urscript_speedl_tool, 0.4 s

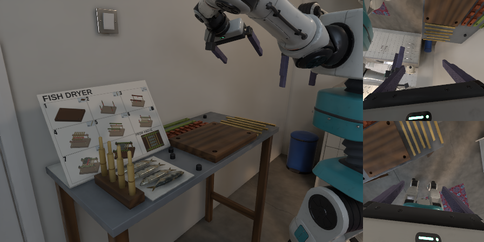R 459 150 941, 0 100 0, 96 0 27, 128. L 225 43 922, 58 54 61, -80 23 56, 128. Base. Camera 412, 0 31 95, 100 0 0

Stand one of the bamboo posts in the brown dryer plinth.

speedl(in_tool([0.000, 0.000, 0.000, 0.00, 0.00, 0.00]), a=5) # right
rq_move(0) # right
speedl(in_tool([-0.018, 0.259, -0.176, -0.54, -1.03, -1.77]), a=5) # left
rq_move(0) # left
set_base([0.000, 0.000, 0.000])
